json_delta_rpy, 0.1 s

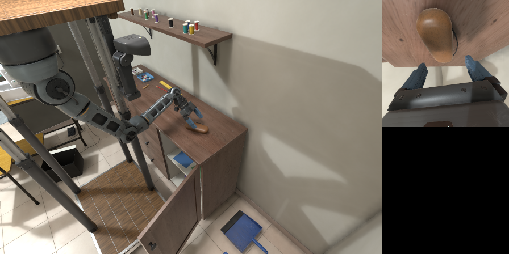R 336 595 872, 58 28 -76, -44 90 -1, 94. Camera 1036 9 1650, -59 45 -67, 64 76 -5

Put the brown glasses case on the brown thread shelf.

{"arm": {"position": {"x": 0.2, "y": -0.2, "z": -4.5}}}
